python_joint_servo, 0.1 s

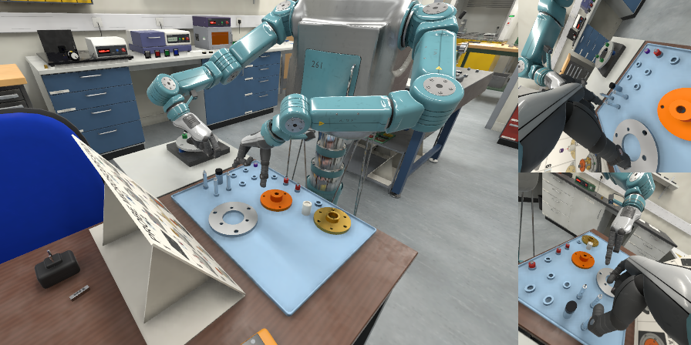R joints 62 16 -41 45 82 -89 -66, 535 -137 132, -25 5 -97, 8 100 3, 30, tips 16 16 107, 16 78 107, 6 44 74. L joints 69 25 -78 80 85 -48 -53, 527 19 133, 26 -5 -97, 8 100 -3, 72, tips 15 12 123, 15 -106 124, 6 -43 75. Torso joints 325. Base. Camera 958 437 514, -64 -56 -53, -67 74 3
right.servo_j([1.089, 0.275, -0.713, 0.789, 1.433, -1.556, -1.160])
right.gripper.move(0.030)
right.move_thumb(0.016, 0.016, 0.107)
right.move_index(0.016, 0.078, 0.107)
right.move_middle(0.006, 0.044, 0.074)
left.servo_j([1.202, 0.428, -1.370, 1.400, 1.484, -0.835, -0.934])
left.gripper.move(0.072)
left.move_thumb(0.015, 0.012, 0.123)
left.move_index(0.015, -0.106, 0.124)
left.move_middle(0.006, -0.043, 0.075)
torso.move(0.325)
base.move(0.000, 0.000, 0.000)

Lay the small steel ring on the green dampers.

right.servo_j([1.084, 0.281, -0.711, 0.800, 1.434, -1.555, -1.158])
right.move_thumb(0.015, 0.015, 0.107)
right.move_index(0.015, 0.078, 0.107)
left.servo_j([1.204, 0.426, -1.372, 1.402, 1.478, -0.836, -0.926])
left.move_index(0.015, -0.106, 0.123)
left.move_middle(0.006, -0.044, 0.075)
base.move(0.005, 0.014, 0.072)
